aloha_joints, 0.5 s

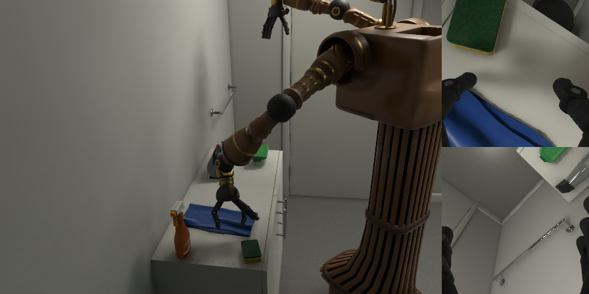R joints 110 -22 6 8 -115 -65, 665 31 664, 0 0 -100, 0 100 0, 126, tips 0 -75 145, 23 74 147, 0 74 147, -23 74 147. L joints -44 72 74 -120 67 67, 106 756 89, -48 27 -84, 33 94 11, 78, tips 0 49 145, 23 -102 129, 0 -47 146, -23 -103 129. Torso joints 945. Camera -882 1377 946, 78 -47 -41, -55 -84 -7
[-0.777, 1.256, 1.298, -2.088, 1.175, 1.166, 0.62, 0.000, 0.049, 0.145, 0.023, -0.102, 0.129, 0.000, -0.047, 0.146, -0.023, -0.103, 0.129, 1.926, -0.391, 0.107, 0.147, -2.004, -1.139, 1.00, 0.000, -0.075, 0.145, 0.023, 0.074, 0.147, 0.000, 0.074, 0.147, -0.023, 0.074, 0.147, 0.945]

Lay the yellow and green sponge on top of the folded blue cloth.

[-0.995, 1.280, 1.399, -2.089, 1.090, 1.130, 0.63, 0.000, 0.049, 0.145, 0.023, -0.102, 0.129, 0.000, -0.048, 0.146, -0.023, -0.103, 0.128, 1.913, -0.391, 0.130, 0.142, -2.016, -1.138, 1.00, 0.000, -0.075, 0.145, 0.023, 0.074, 0.147, 0.000, 0.074, 0.147, -0.023, 0.074, 0.147, 0.945]
